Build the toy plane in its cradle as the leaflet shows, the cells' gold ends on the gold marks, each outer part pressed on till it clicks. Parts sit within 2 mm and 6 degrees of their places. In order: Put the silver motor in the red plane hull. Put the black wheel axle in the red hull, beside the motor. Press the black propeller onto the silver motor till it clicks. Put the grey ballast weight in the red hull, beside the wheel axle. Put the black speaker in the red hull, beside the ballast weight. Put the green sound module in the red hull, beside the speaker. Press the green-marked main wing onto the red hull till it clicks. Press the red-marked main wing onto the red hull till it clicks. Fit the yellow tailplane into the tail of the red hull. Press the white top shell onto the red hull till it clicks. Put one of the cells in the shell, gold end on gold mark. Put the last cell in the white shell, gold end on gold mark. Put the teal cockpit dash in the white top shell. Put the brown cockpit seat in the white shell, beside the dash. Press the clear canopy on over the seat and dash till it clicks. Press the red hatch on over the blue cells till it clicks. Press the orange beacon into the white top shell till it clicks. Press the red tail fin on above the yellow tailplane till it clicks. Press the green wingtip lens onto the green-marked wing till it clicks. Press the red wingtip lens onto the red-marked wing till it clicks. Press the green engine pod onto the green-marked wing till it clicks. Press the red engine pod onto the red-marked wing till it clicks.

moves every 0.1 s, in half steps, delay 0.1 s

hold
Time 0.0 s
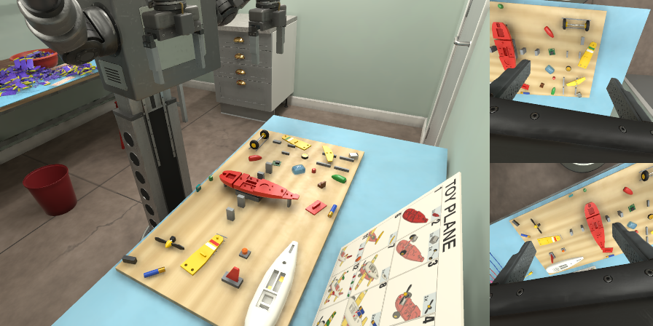C534 R460554415500600500562500578110e416479370 L511563471500600500562500578110e542474522

B503500497
B508500491
B510500487
hold
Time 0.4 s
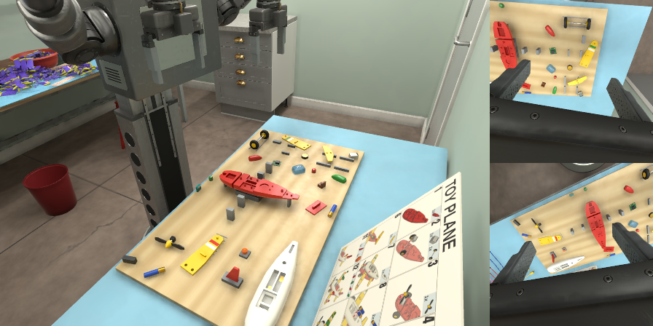C534 R460554413500600500564500577110e415479369 L512562467500600500564500577110e545474518

hold
hold
hold
hold
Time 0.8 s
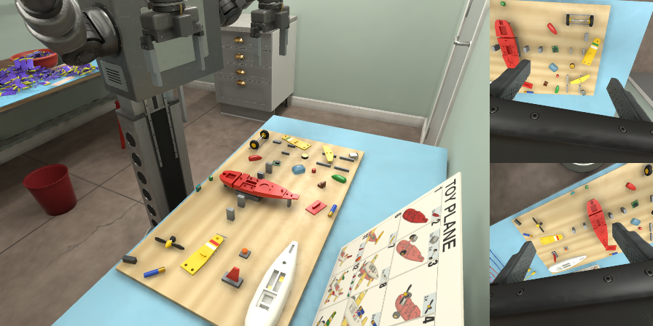C534 R459553413500600500564500577110e415479368 L512562467500600500564500577110e545474517

hold
hold
hold
hold
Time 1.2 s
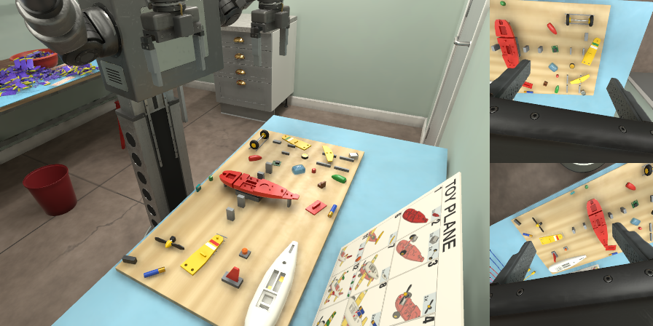C534 R460554412500600500564500577110e415479368 L512563466500600500564500577110e545474518

hold
hold
R496512488500508500500e490498498 L508500498500492500500
R491530475500518500481e478498496 L518498495500480500460
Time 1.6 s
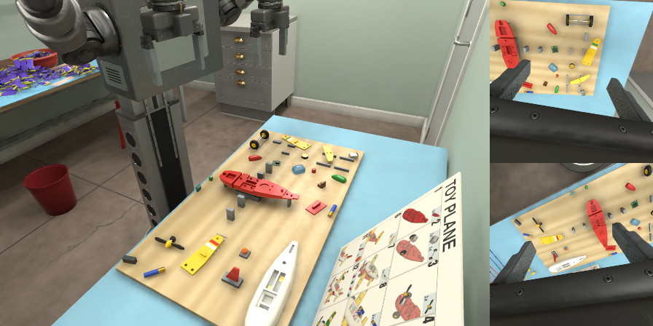C534 R459555412500600500566500575110e414478368 L513562467500600500563500578110e545475518

R482562449500542500500e465514480 L542498489500456500460
R473594424500564500500e462544459 L564502484500432500460
R468620406500578500500e461564448 L579518478500418500460
R465634396500584500500e462586441 L584540475500412500460
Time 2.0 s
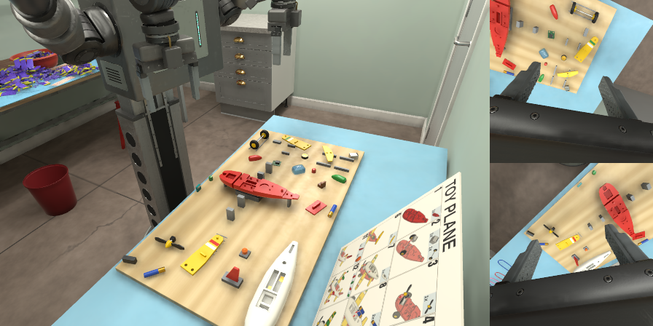C534 R454572398500600500590500544091e407486361 L524563464500600500524500597070e549478520

R464640394500588500500e458606438 L587572476500408500466
R463640397499586498500e455616445 L584600480499408498500
R464638399499584498500e449614455 L584618483501408497500
R470622405497576499500e450604466 L583622481499408498500
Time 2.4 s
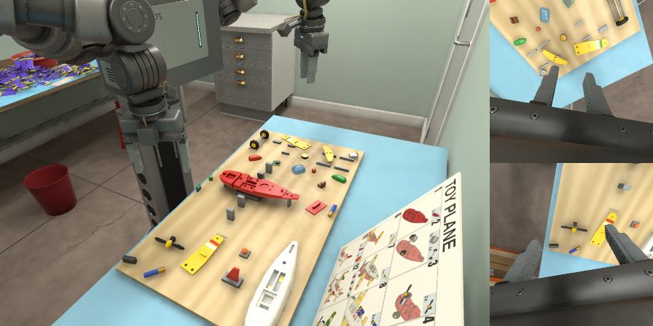C534 R447601377500600501599500483091e398509350 L542582459500600500459500591036e557492515

R479586432497554499500 L585622477499408498500
R490548460497532499500 L589624475499408498500
R498516483 L589620480499410498500
L586620483497410499500
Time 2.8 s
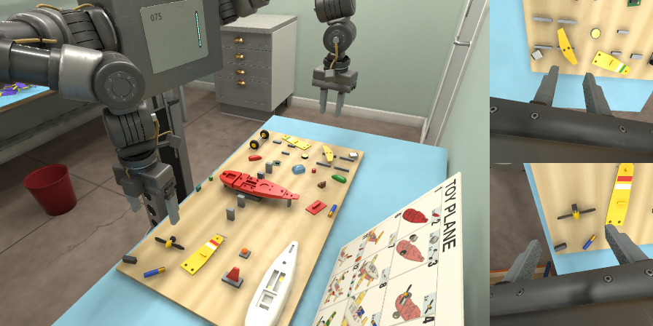C534 R444614367500600500590500457091e393519347 L560607454500600501412499547036e564513510

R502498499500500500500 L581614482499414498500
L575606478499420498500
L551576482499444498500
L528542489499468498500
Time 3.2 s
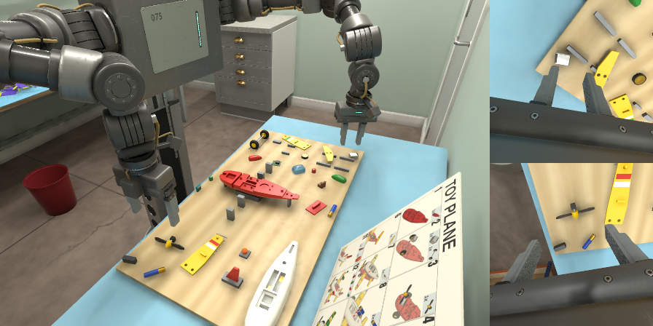C534 R445614366500600500590500457091e393519347 L575628451499600501400499494036e565531504

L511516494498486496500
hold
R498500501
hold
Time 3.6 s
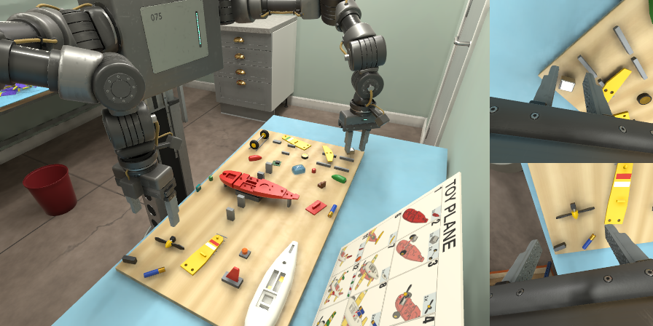C534 R444614367500600500590500457091e393519347 L576631451500600500401501488036e565533504

hold
L498500505498502501500
L498500513498504501500
L495498525500508500500
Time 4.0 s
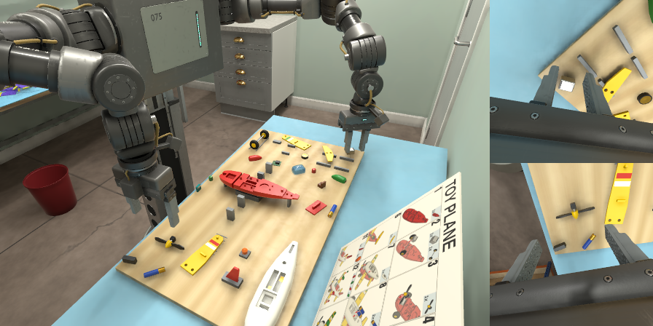C534 R444614366500600500590500457091e393519347 L576631452500600500401500489036e565533505

L496498534501512502500
L496500531501510502500
L497502520500506500500
L498508508
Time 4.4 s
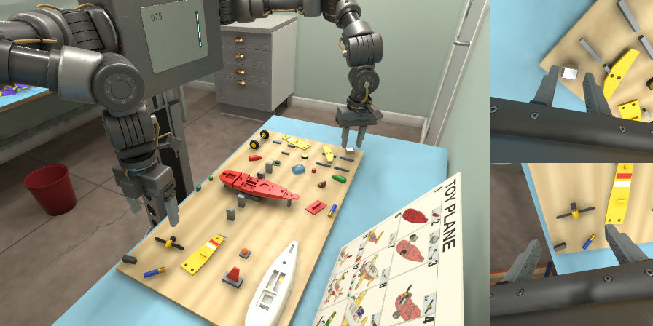C534 R444614367500600500590500457091e393519347 L575631457500600500400500496036e567532511

R500500500 L499514503
L500520500
L502518499
L500514500
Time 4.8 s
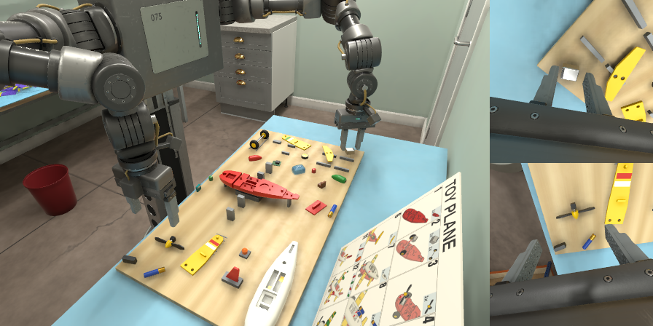C534 R444614366500600500590500457091e393519347 L575634458500600500400500496036e567534510

L500508500500500500480
hold
hold
hold
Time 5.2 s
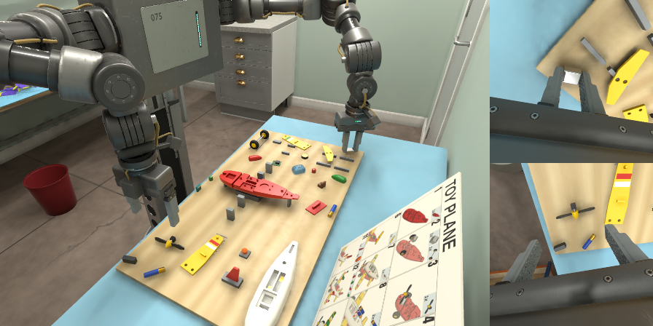C534 R444614366500600500590500457091e393519347 L575635457500600500400500496024e567535510

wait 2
L499490498
L496476497
L482452492500504500500
L459438483500508500500e495452496
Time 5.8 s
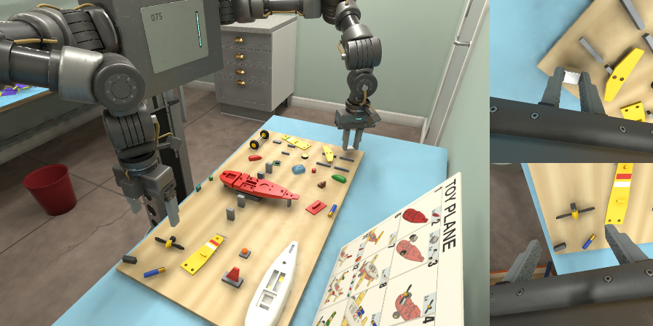C534 R444614366500600500590500457091e393519347 L574630457500600500400500497024e567532510

L427444469500512500500e488456477
L398466457501516502500e480476454
L382484449501520502500e476490442
L380496449501520502500e468494431
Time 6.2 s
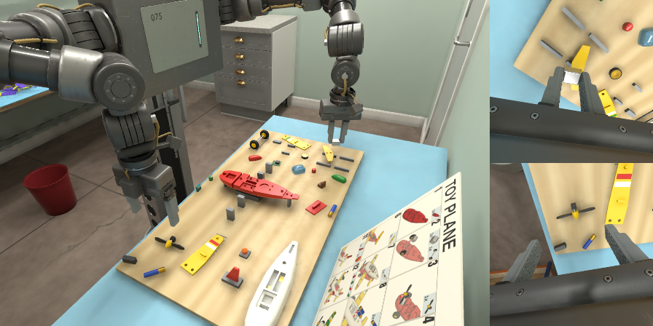C534 R444614366500600500590500457091e393519347 L555622448500600500400500508024e563525503

L377500452500520500500e465502430
L377498452500520500500e459502427
L379500451498520501500e453502425
L379502451501520502500
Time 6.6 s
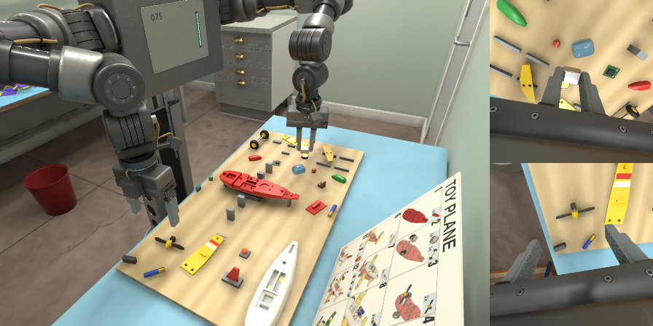C534 R444614367500600500590500457091e393519347 L530622438500600500403500522024e555526487

L377502452500520500500
L377502452500520500500
L380500453498520501500
L382498454498520501500
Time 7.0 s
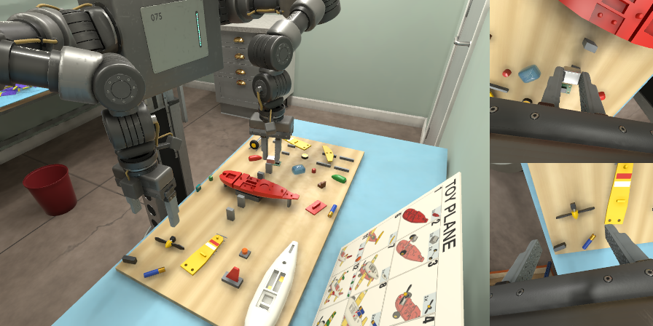C534 R444614366500600500590500457091e393519347 L504622428500600500407500537024e540527470

L390498455500520500500
L399498459500518500500
L427498469500512500500
L460498485498506501500
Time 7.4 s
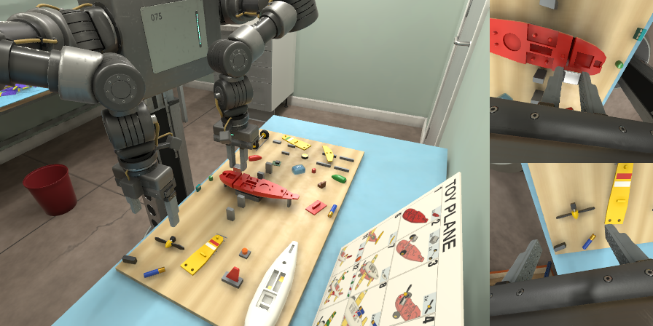C534 R444614366500600500590500457091e393519347 L484622419500600500412500548024e524528458

L486498496
hold
hold
L500500500
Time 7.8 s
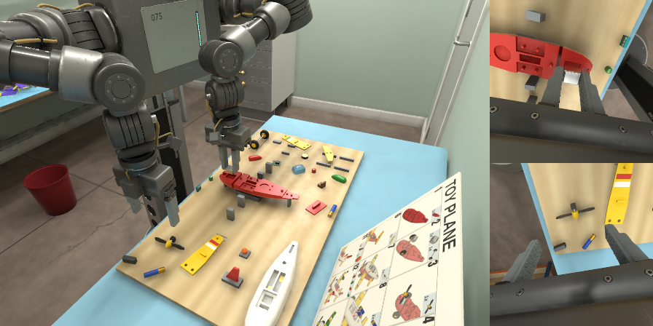C534 R444614367500600500590500457091e393519347 L482622419499600499412500548024e523528458

hold
L500504500502502499500
L503508501
L501512502
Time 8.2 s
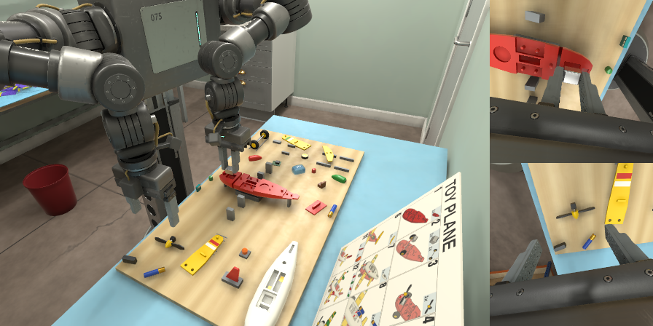C534 R444614366500600500590500457091e393519347 L482623419500600500413500549024e522529457

L500510500
L500506500
L500502500
hold
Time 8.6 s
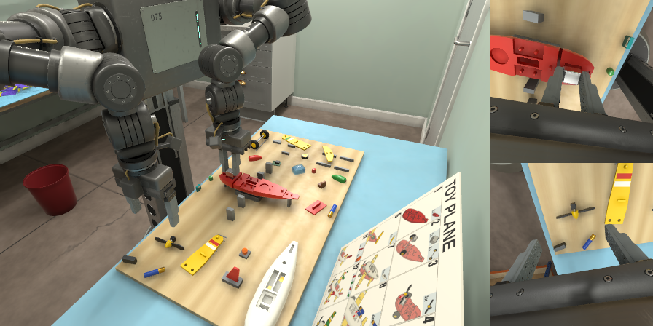C534 R444614366500600500590500457091e393519347 L482624419500600500413500549024e522530457

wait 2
L497502499
L497504499
L500504500
L500504500
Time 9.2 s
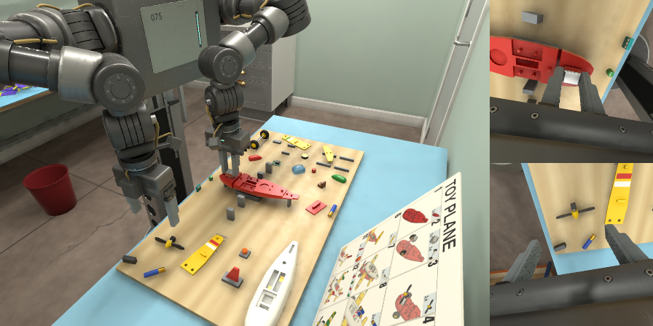C534 R444614366500600500590500457091e393519347 L482625419500600500413500549024e522530457

L500506500
L498506501
L499504503
L501504502
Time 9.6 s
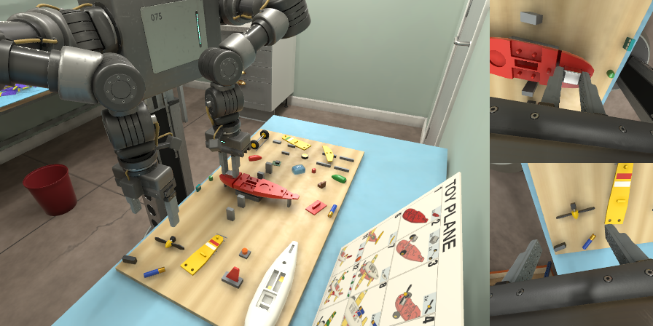C534 R444614366500600500590500457091e393519347 L481626419500600500413500549024e521531457

L500504500
L500504500
L500506500
hold
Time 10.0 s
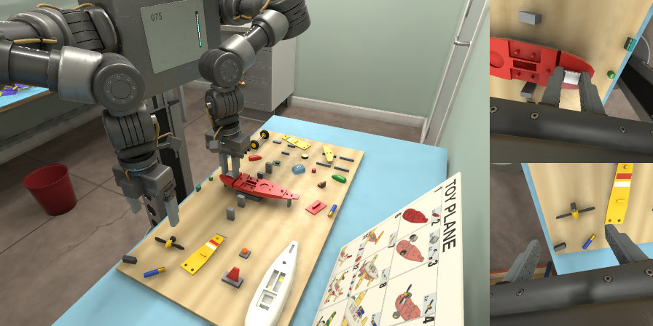C534 R444614366500600500590500457091e393519347 L482627419500600500413500549024e521532457

hold
hold
L500500500500500500514
L500500500500500500507
hold
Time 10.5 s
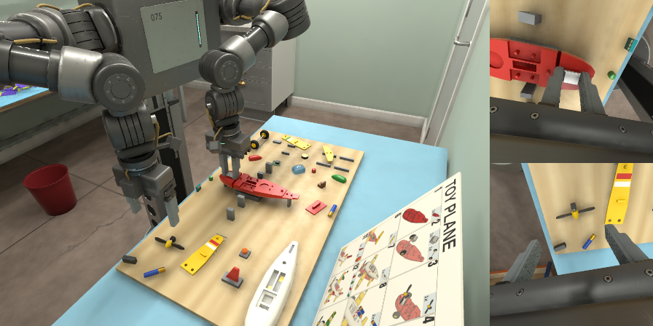C534 R444614366500600500590500457091e393519347 L482627419500600500413500549024e521532457

hold
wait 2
L500496500
L498492501
L498484501
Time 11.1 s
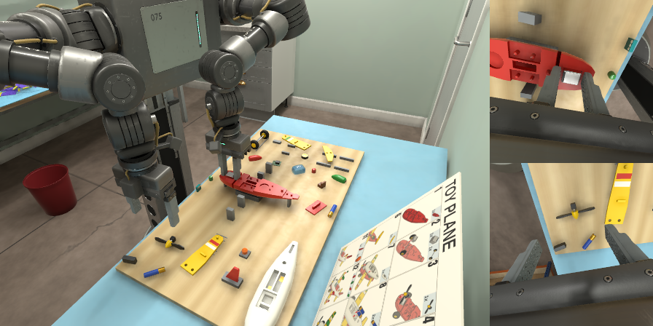C534 R444614366500600500590500457091e393519347 L481627419500600500413500549031e521531457

L500478500
L504480512500508500500
L512492530500524500500
L523500560500546500540
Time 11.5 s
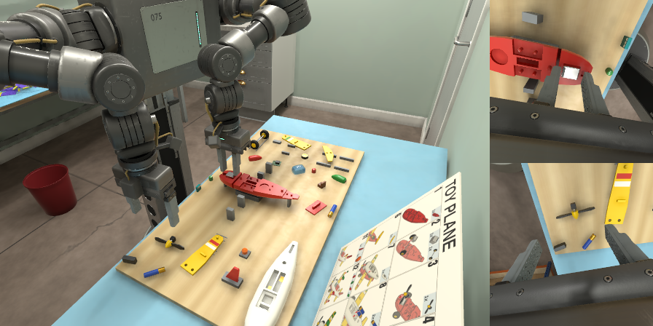C534 R444614366500600500590500457091e393519347 L482623420500600500415500553031e524528458

L536504592500570500540
L546504616500588500540
L550504628500596500540
L550504628500596500540
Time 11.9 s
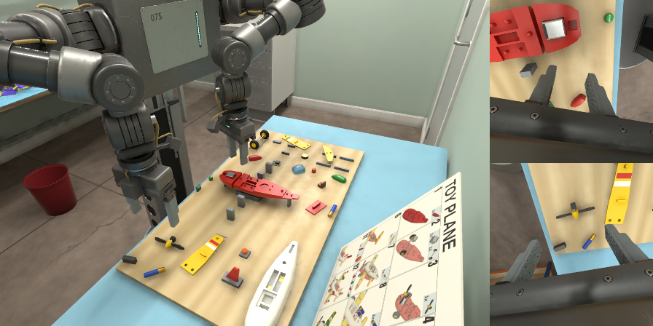C534 R444614366500600500590500457091e393519347 L489624440500600500454500589057e537525468

L550502628503596501536
L550504623503594501500
L550506619502590499500
L538508597502572499500e545504555
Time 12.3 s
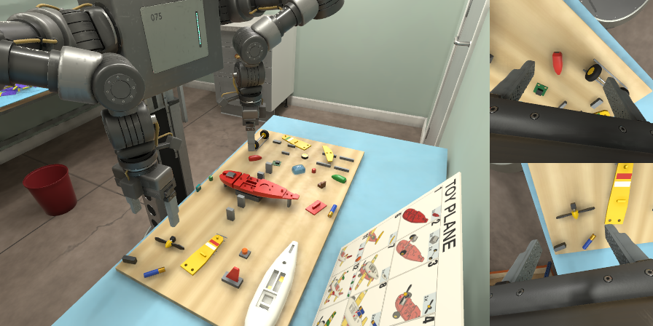C534 R444614366500600500590500457091e393519347 L500625466500600499521501598100e551524483

L522506563502546499500
L510504531502524499500
L503502510
L501500502
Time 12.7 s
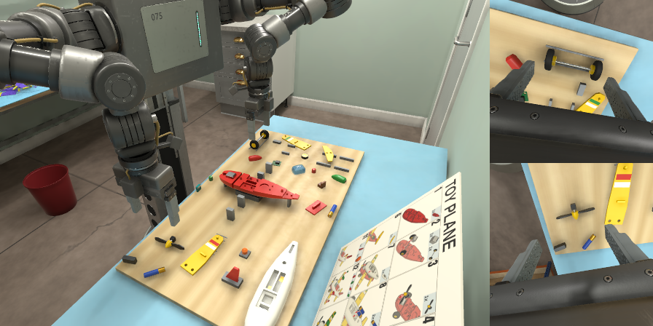C534 R444614367500600500590500457091e393519347 L504626478500600500549500587100e555525487

hold
hold
L499512503
L498524501499500503500
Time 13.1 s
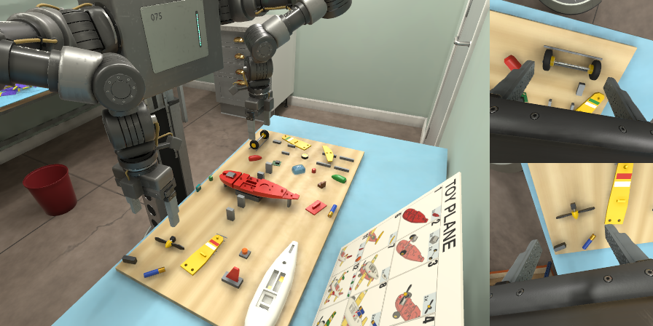C534 R444614367500600500590500457091e393519347 L504626478500600500549500587100e555526487

L498536501
L500540500
L500532500
L500518500
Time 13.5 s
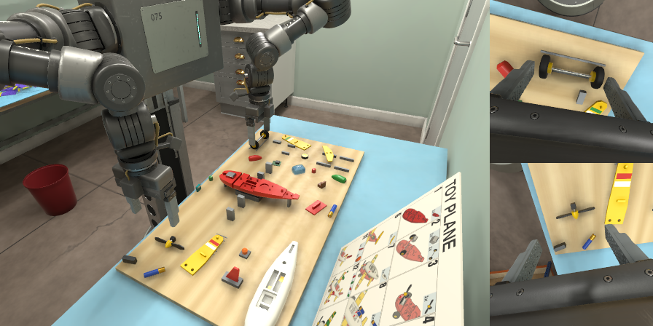C534 R444614367500600500590500457091e393519347 L504633478499600500549500587100e556534488

L498506501
L498502501
hold
hold
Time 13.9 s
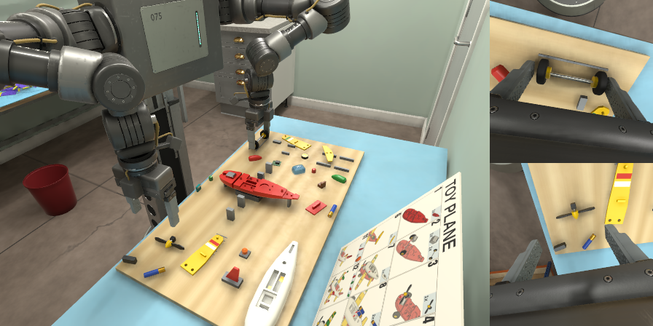C534 R444614366500600500590500457091e393519347 L504635478499600500549501587100e556535488

L500500500500500500480
hold
L500500500
hold
hold
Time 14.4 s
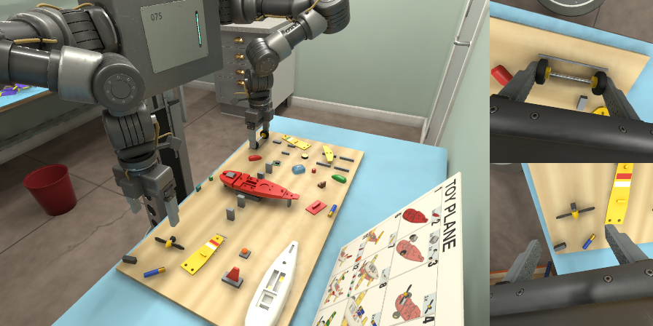C534 R444614366500600500590500457091e393519347 L504635478499600500549500587088e556535488

hold
L500500500500500500490
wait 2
L500486500
L498468496
L495440482
L488424461e477412483
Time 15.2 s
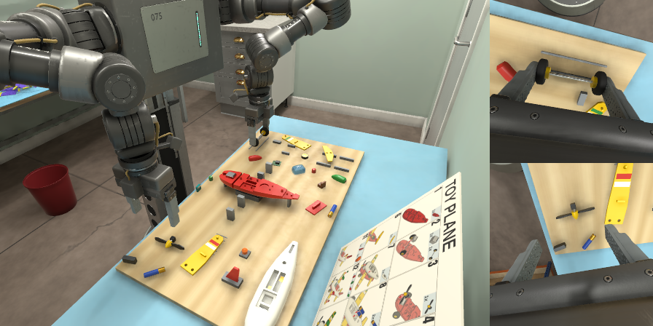C534 R444614367500600500590500457091e393519347 L503628476499600500549501587088e555529487

L478440428
L469468399
L467488384
L468496381
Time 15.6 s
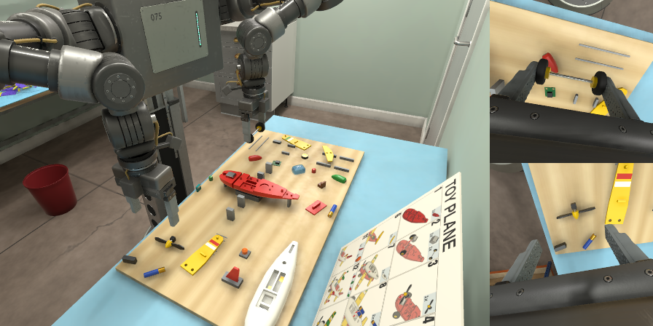C534 R444614366500600500590500457091e393519347 L498620458499600501549500587088e546519478

L469500383
L467502384
L466502382
L467502384
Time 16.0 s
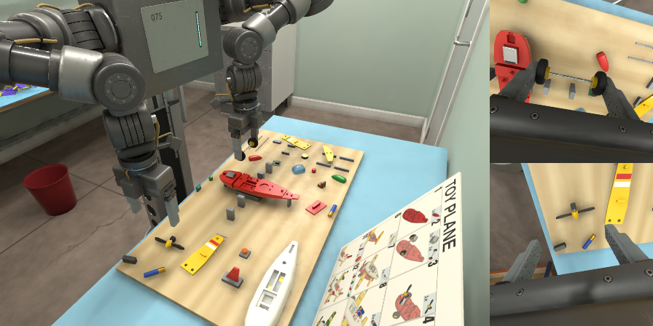C534 R444614367500600500590500457091e393519347 L491620433499600501549500587088e534521466

L472502401
L480504424
L489514458
L496522484
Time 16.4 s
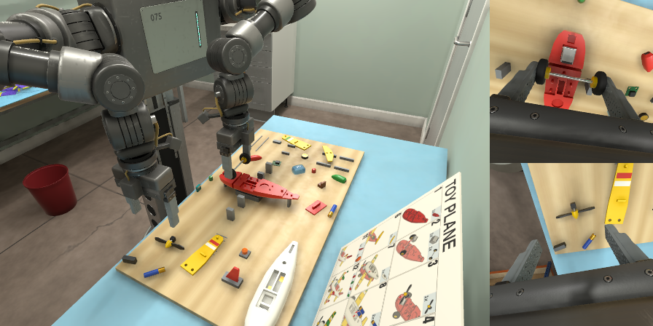C534 R444614366500600500590500457091e393519347 L487621417499600501549500587088e523523458

L499520498
L503514501
hold
hold
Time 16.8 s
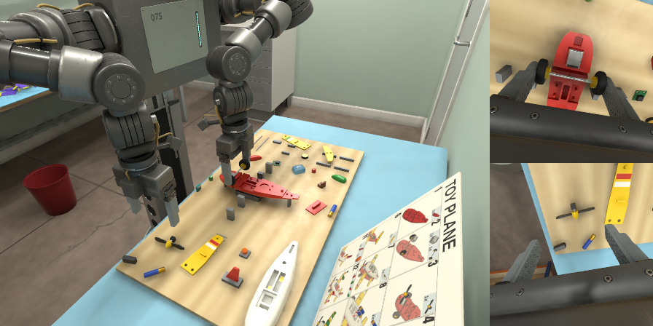C534 R444614366500600500590500457091e393519347 L487624416499600500549500587088e522526458

hold
L500504500500498500500
L498510501
L498512501
L498510501
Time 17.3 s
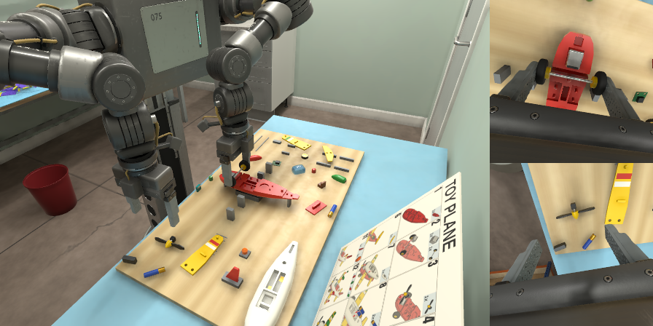C534 R444614366500600500590500457091e393519347 L486626417499600500548500588088e522527457

L500506500
hold
hold
hold
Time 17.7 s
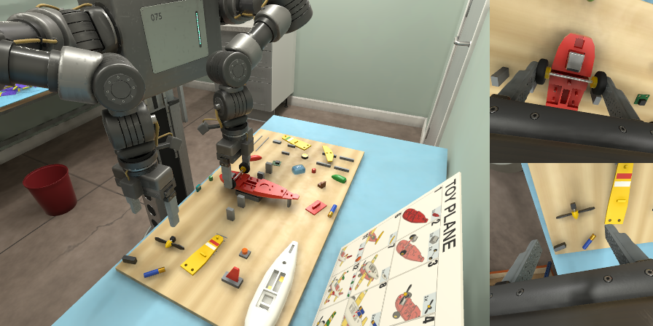C534 R444614366500600500590500457091e393519347 L486627416499600500548500588088e522528457

hold
L500500500501500502500
L500502500
L500506500
L500508500
L500508500
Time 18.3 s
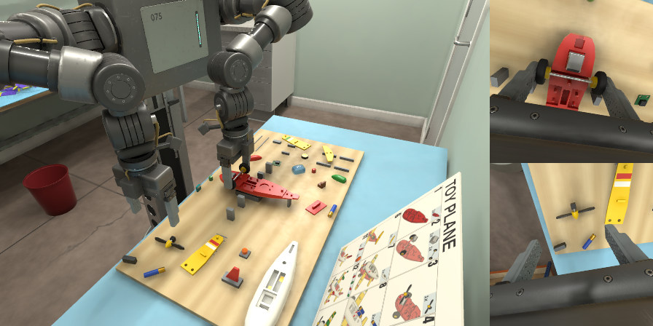C534 R444614366500600500590500457091e393519347 L486628416498600500548500588088e522529457

L500506500
L500506500
L501504502
L501504502
